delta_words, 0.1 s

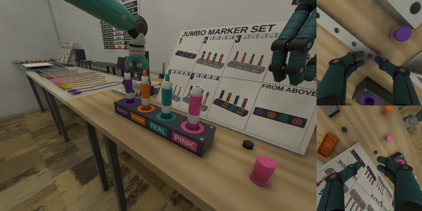R 238 40 220, 0 100 0, -96 0 -29, 35, tips 0 -27 146, 12 26 147, -12 26 147. L -92 175 523, -8 99 7, 99 9 -8, 22, tips 0 20 145, 12 -20 146, -12 -19 146. Base. Head 40 25. Camera 208, 0 42 91, 100 0 0

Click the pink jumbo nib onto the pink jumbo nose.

R right 0 close 1t500500500i500500500m500500500 L right 1 down 1 near 3 tipleft 1 open 1t500500500i500500500m500500500 E499500
